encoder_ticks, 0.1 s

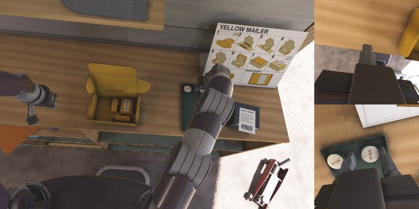R joints 24 70 0 60 6 41 -27, 593 -412 27, 17 -1 -98, -2 -100 0, 54. L joints 10 27 5 123 3 19 -14, 410 247 121, 10 0 -99, -2 -100 0, 0. Torso joints 746. Base. Camera 160 -134 844, 37 -6 -93, 5 -100 8
2324,2841,2050,2732,2114,2511,1740,54,2165,2356,2108,3451,2085,2259,1886,0,746,0,0,2048

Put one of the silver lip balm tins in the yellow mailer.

2323,2847,2052,2729,2117,2507,1739,54,2165,2355,2108,3451,2086,2259,1885,0,746,0,0,2048
